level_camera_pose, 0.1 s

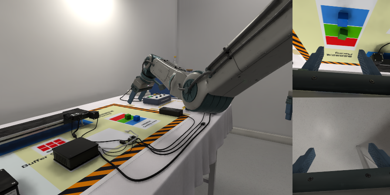R 692 259 731, 0 100 0, -99 0 -16, 110. L -59 179 815, -45 83 33, -58 0 -81, 70. Camera 289, -1 20 98, 100 3 0
R673565433500600500401500484110 L485545454455583533442500419070

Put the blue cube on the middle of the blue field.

done
